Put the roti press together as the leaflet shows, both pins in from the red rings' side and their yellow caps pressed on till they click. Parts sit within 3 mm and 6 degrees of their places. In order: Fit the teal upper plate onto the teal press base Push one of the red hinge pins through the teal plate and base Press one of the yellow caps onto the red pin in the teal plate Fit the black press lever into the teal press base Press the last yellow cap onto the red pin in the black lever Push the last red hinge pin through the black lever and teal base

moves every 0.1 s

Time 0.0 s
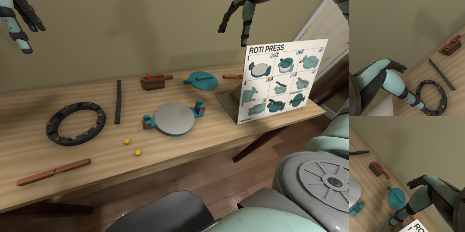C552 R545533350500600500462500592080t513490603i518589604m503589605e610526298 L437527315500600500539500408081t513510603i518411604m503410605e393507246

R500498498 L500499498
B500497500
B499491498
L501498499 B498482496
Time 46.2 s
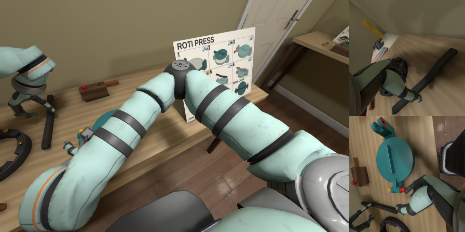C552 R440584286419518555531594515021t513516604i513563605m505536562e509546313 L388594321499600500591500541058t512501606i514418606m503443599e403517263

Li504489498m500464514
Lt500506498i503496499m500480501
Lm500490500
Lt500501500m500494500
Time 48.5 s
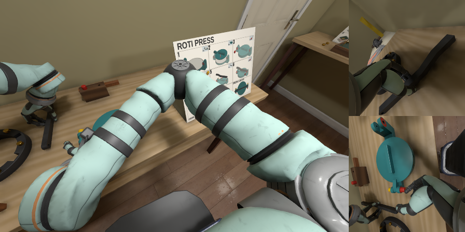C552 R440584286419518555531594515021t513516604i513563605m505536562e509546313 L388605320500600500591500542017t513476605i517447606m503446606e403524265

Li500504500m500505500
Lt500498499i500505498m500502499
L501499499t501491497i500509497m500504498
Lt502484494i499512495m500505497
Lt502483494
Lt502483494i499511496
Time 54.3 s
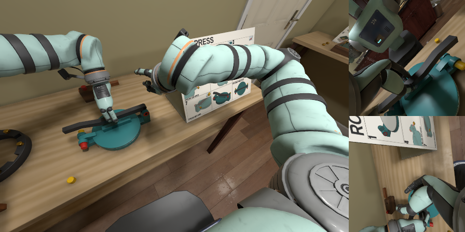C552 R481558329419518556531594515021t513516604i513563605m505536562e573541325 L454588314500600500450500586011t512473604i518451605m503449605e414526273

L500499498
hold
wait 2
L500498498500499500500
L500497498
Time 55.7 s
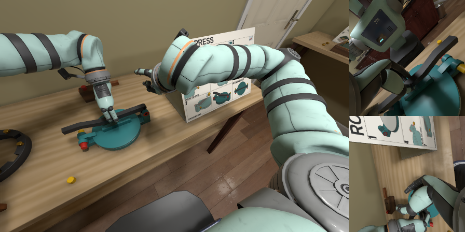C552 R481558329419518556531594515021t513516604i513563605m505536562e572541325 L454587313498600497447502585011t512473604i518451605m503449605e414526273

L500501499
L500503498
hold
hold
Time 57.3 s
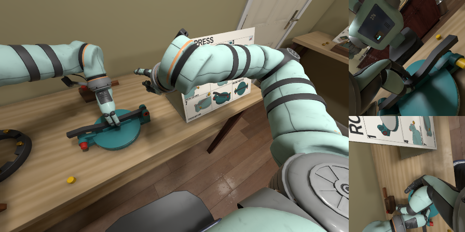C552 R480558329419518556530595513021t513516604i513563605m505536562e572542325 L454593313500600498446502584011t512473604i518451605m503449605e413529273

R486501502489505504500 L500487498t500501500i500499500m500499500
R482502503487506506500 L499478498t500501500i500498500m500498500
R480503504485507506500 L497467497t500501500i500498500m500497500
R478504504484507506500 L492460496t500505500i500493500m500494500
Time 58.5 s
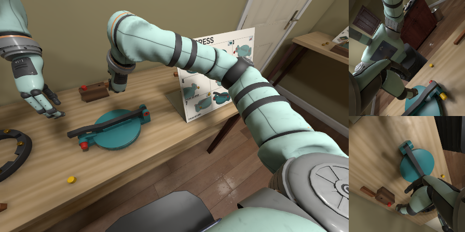C552 R453566337433540563496583444021t513516604i513563605m505536562e549550328 L431565301511599498453507588036t513485604i518437605m503437605e398513256

R478506505486510506500 L496519486500511487500
R479506505486510507500 L498519485500511487500
R479505505486510507500 L499520483501511486500e490512495
R479504505486511506500 L500520482502510486500
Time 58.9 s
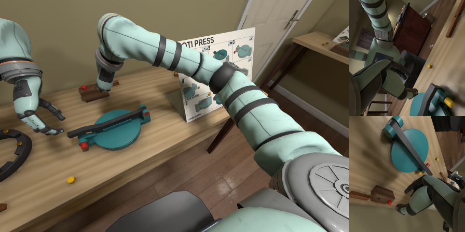C552 R443570340439548563479567429021t513516604i513563605m505536562e541553326 L430574295531595495472514595036t513485604i518437605m503437605e392518253

R479505505487511506500 L500519483502510486500
R479506506487511506500 L499518483502510486500
R480506507487511507500 L499517482503509486500
R481506507488512507500 L499517481503508485500
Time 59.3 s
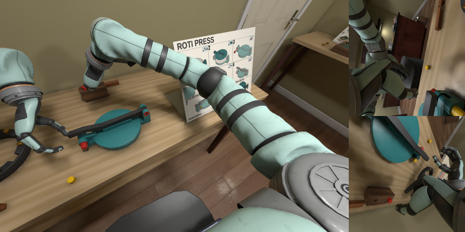C552 R433573343445557562461548422021t513516604i513563605m505536562e533556324 L430582287550586492489515598036t513485604i518437605m503437605e387524249

R480506507488512506500 L500516480504509485500
R480506508488512507500 L501515478504509485500
R481506508488513507500 L501515478504508485500
R481506508489513507500 L501515478505507486500
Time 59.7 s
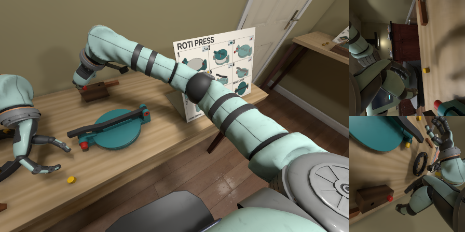C552 R424577347452564560442528423021t513516604i513563605m505536562e525559320 L430590278568572489505509599036t513485604i518437605m503437605e382530244

R482505509489513507500 L502514479505506487500
R483505510490514507500 L502512482504506488500
R485504510491513507500 L502509486503505491500
R488503510492512507500 L502505489502503494500
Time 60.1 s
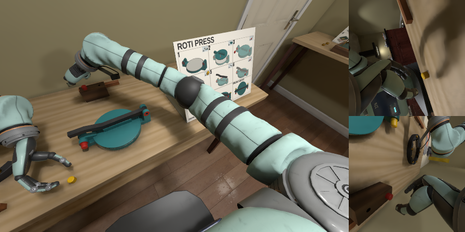C552 R416581351457569558425509434021t513516604i513563605m505536562e517560316 L431596270579560487515501599036t513485604i518437605m503437605e379535239

R492502507494509506500 L502502494501501497500
R496501504496506504500
R499500502
R501499500500501501500
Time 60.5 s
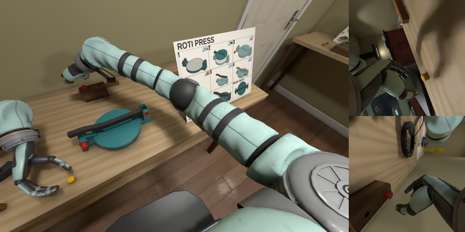C552 R413582354459571557419500441021t513516604i513563605m505536562e514560315 L431596269581557487516500599036t513485604i518437605m503437605e378536238

R502498499
L501498499
hold
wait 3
R503498499 L502498500
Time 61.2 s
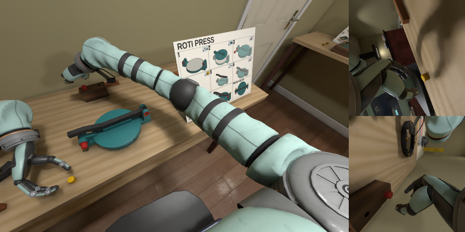C552 R413582354458571557419500442021t513516604i513563605m505536562e514560315 L431596269581557487516500599036t513485604i518437605m503437605e378536238

R504497499 L503499500
L503499500
hold
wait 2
R502498499 Lt500502501i500497501m500502499
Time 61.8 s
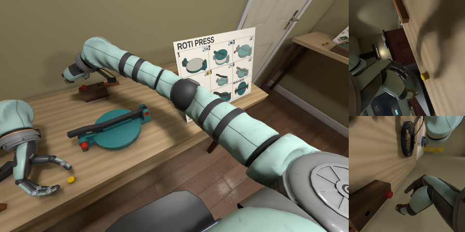C552 R413582354458571557419500442021t513516604i513563605m505536562e515560315 L431596269581557487516500599036t513485604i518437605m503437605e378536238

Lt500509501i498490501m501513492
Lt500517501i497481500m501523478
Lt500521499i495479498m501522468
Lt501517498i497485497m501513471
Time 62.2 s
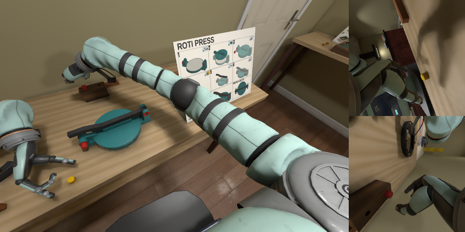C552 R413582354458571557419500442021t513516604i513563605m505536562e515560315 L431596269581557487516500599053t512504605i514415605m504461577e378536238

Lt500510498m500505481
Lt500504499m501502493
Lm500500495
R502499499 Lt500499500i499505501
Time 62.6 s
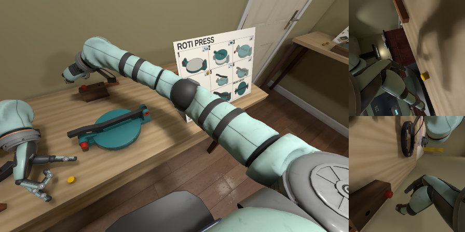C552 R413582354458571557419500442021t513516604i513563605m505536562e515560315 L431596269581557487516500599060t513510603i513411604m505464564e378536238

R502506499 L501506500501501500500t500493501i499512501
R503515500500501500500 L501516501t500488501i500516501
R503519500 L501519501500500500500t500485501i500514501
R502519499 L501518500t500488500i500513500
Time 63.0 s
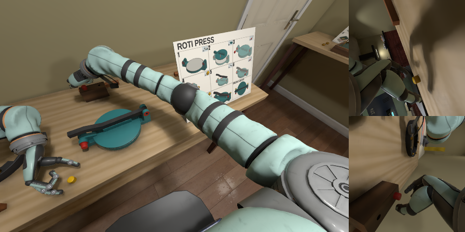C552 R414589355459571558418500442021t513516604i513563605m505536562e515564314 L431603270581557486517500599038t513497605i513429606m505463563e379539240

R501511499 L502511500t500488500i500511500e503505507
L502503499t500488500i500504500
R502498498 Lt500499500i500501500
Lt500496499i500507499m500500499
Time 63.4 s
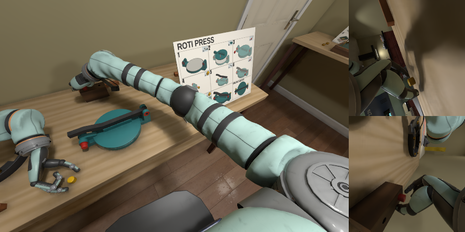C552 R413591355459571558418500442021t513516604i513563605m505536562e515565314 L431606270581557487517499599026t513488605i513436605m505463563e379540241

Lt500499500i500503500m501500500
Lt500496500
Lt500496500i500504500
Lt500499500i500499500
Rt500501500 Lt500499500i500501500
Rt500507500i500494500 L501499499t500494500i500506500m499500500
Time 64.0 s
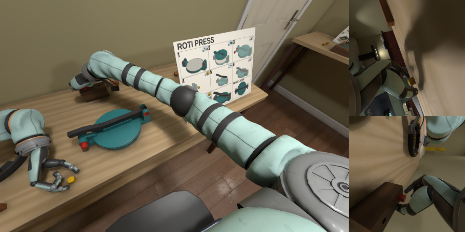C552 R413591355459571558418500442020t513516604i513563605m505536562e515565314 L431606270581557487517499599019t513484604i513440605m506463562e379540241

R502499498t500511500i500489500 L501500499t500488500i501511500
Rt500511500i500489500 Lt500488500i500505500
Rt500501500i500498500 Lt500496500i500506500
Rt500504499i500496499m500500499 Li500503499
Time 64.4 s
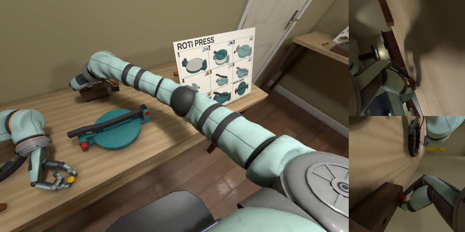C552 R413592354459571558418500442008t513525604i513554605m505536562e515565314 L431606270581557487517499599007t513475605i513447606m505463562e379540241

Rt501510497i502490497m500500497 Lt500495498i501510497m500500499
Rt501516495i502485495 Lt501487496i502514495m500500497
Rm500500497 Lt502483494i503515494
Rm500500497 Lm500500497
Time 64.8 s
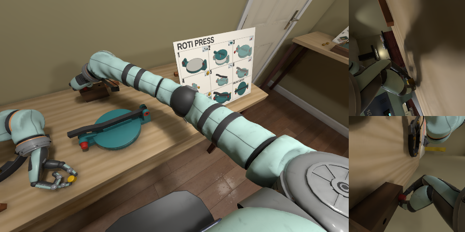C552 R413592354459571558418500442005t513527604i513552605m505537559e515565314 L431606270581557487517499599005t513474604i514450605m505463560e379540241

Ri502486495 Lm500500497
R502497499m500500497
R502489499 Li501515494m500500497
R502479499
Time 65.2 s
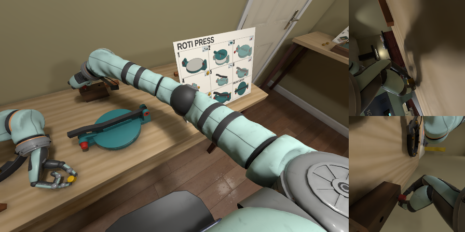C552 R413589354459571558418500442005t513527604i513552605m505537556e515565314 L431606270581557487517499599005t513474604i513450605m505463556e379540241

R502470499m500500498
R502464499 Lt502484495m500500498
R505465498502497499500
R510470496505494498500m500501498
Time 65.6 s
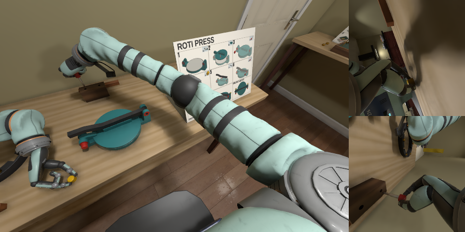C552 R414575354458570558420502440005t513527604i513552605m505537554e515558316 L431606270581557487517499599005t513474604i513450605m505463554e379540241

R514478493508491496500 Lm500499498
R517486491510488495500
R517490490511487494500
R517493489511487494500
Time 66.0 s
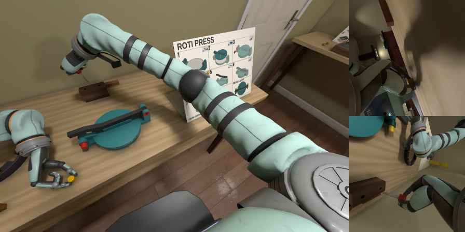C552 R421569350453564561433519428005t513527604i513552605m505538552e520555319 L431606270581557487517499599005t513474604i513450605m505462553e379540241

R517494489511487493500
R517495489511487493500
R517495489511487493500
R518496490511487492500
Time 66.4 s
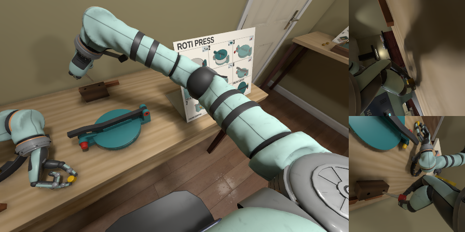C552 R428567346447559562451538422005t513527604i513552605m505538552e526555322 L431606270581557487517499599005t513474604i513450605m505462553e379540241

R518495490510487492500
R517495490510487492500 L501498499
R517497490511487492500 L501490499
R517498491511488491500 L502480499
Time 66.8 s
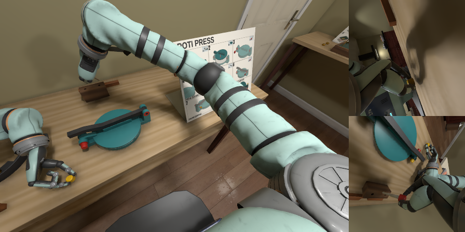C552 R435566342442555560472556422005t513527604i513552605m505538552e530552323 L431603269581557487517499599005t513474604i513450605m505462553e379540241

R517497491511488491500 L502469502498499501500
R516497490511488491500 L503461505496497501500
R516498490511488491500 L507467511493494502500
R516498490510488491500 L510480517489491504500
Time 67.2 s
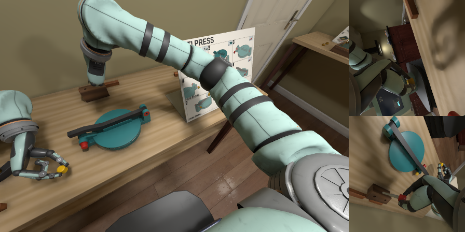C552 R441565338438553559495572430005t513527604i513552605m505538552e534549325 L433590274580559488510508599005t513474604i513450605m505462553e379534240

R516498491510489490500 L512489520486490505500
R516499491510489490500 L513493520486489504500
R516499491510489490500 L513494519487489504500
R516499490511489490500 L513494518487489504500
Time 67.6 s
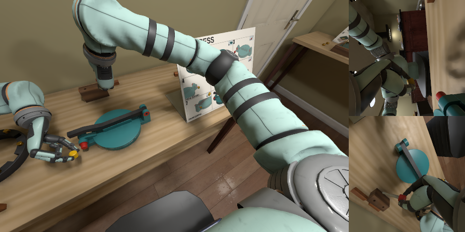C552 R448565333437553556518581444005t512527604i513552605m505538552e537545325 L438587283577562487492529595005t513474604i513450605m505462553e383536248

R517499490511489490500 L513494518487489505500e511503517
R517499491510489489500 L512495518487489505500e511502516
R516500491510490489500 L513495519487489504500
R515500490510490489500 L514495520487488504500
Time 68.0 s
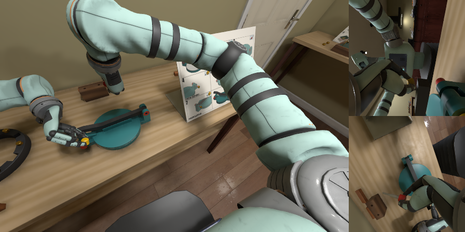C552 R455565329436554555539584463005t512527604i513552605m505538552e539540326 L443585291575565487474547584005t513474604i513450605m505462553e388536254

R516501490510490488500 L513495519487488505500
R516502489510490488500 L511495519487489505500
R516502489510490488500 L511495519488489504500
R516502490510491488500 L512495519488489504500
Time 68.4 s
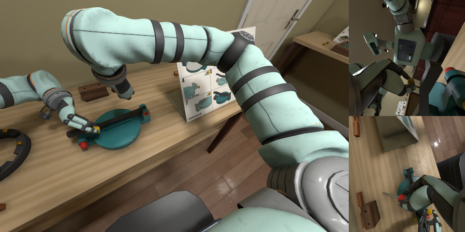C552 R462567325438557553559579484005t512527604i513552605m505538552e541534325 L448584300572568486457560568005t513474604i513450605m505462553e392538260

R515502490509491488500 L512496520487488505500
R515503490509491488500 L512497520487488505500
R515503490510491487500 L512497519487489504500
R515503490510491487500 L512497519487489504500
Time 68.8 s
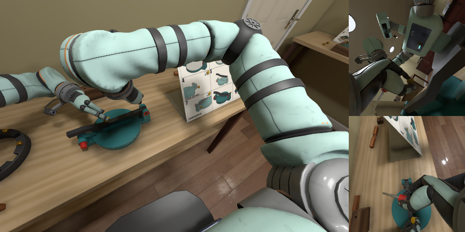C552 R468569320441561554574567504005t512527604i513552605m505538552e540528324 L453583310570570483443568545005t513474604i513450605m505462553e397539264

R515503489509492487500 L512497518487488505500
R516504490509492486500 L512498518488488505500
R516505489509492486500 L512498518488489505500
R516505488509493486500 L512499519487489505500e515501510
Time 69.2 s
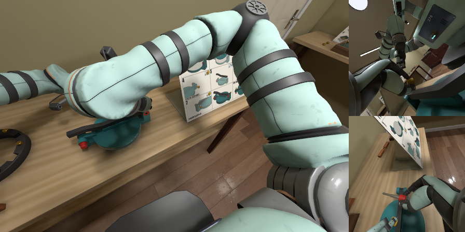C552 R475572316447564556584549523005t512527604i513552605m505538552e538521322 L458582319567571480432570520005t513474604i513450605m505462553e402540268

R515506489509493486500 L512499519487488504500e515501510
R516507490508493485500 L512498519487488505500
R516507489508494485500t503514495 L512499519487489505500
R515507489508494485500 L512500519488489505500
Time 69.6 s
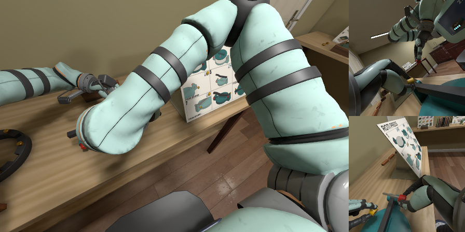C552 R482576312456568559589525537005t513527604i513552605m505538552e532515318 L463583328566572476425566494005t513474604i513450605m505462553e409540273

R515508490508494485500e480485485 L511499519488488505500
R515508490508494485500 L511498519487488505500
R515509489507495484500e475488481 L511499518487489505500
R515511489507495484500e472491479 L512501517488489505500
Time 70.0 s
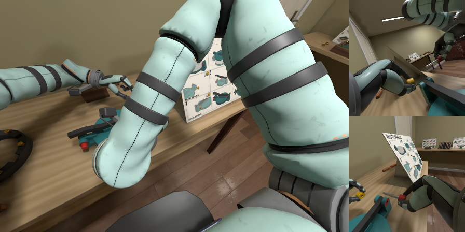C552 R489581308467569564588498547005t513527604i513552605m505538552e521509310 L468584337564571472424556468005t513474604i513450605m505462553e415541276

R512515492506496487500e474503485 L511507513490490504500
R508522496505497489500e476516493 L510516507493492503500
R503523501503499493500 L508520501496496502500
R499520503501500497500 L505518496
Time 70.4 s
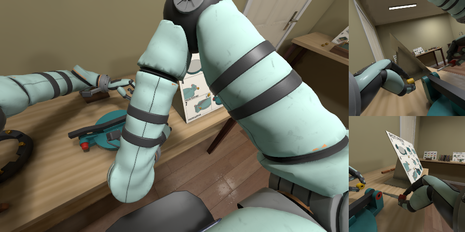C552 R492591308475569568585482550005t514527604i513552605m505538552e510513305 L472592340564571471425550456005t513474604i513450605m505462553e419545278

R499512501 L504511495500499500500
R500503499 L502502497
hold
hold
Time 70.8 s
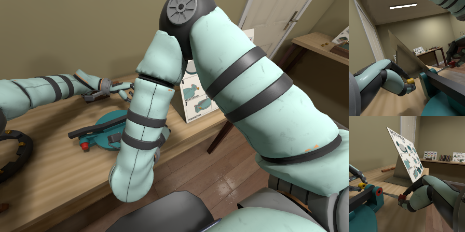C552 R491594308475569568585482550005t514527604i513552605m505538552e508516306 L472593340565571471426550456005t513474604i513450605m505462553e418546278

hold
Rt500514496
hold
hold
